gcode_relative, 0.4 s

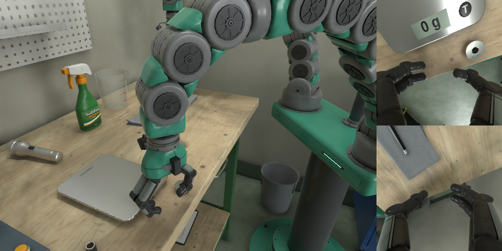R 585 -415 172, 0 0 -100, 50 -87 0, 44, tips 0 -31 146, 12 30 147, -12 30 147. L 719 320 32, 0 0 -100, -88 -47 0, 48, tips 0 33 130, 12 -32 131, -12 -32 130. Camera 749 706 422, -17 -86 -48, -98 20 -1

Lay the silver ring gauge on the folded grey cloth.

T1 G91 G1 X0.0 Y0.0 Z0.0 A0.0 B0.0 C0.0 S44.1
T2 G91 G1 X-12.6 Y-20.7 Z0.1 A0.0 B0.0 C8.2 S47.8
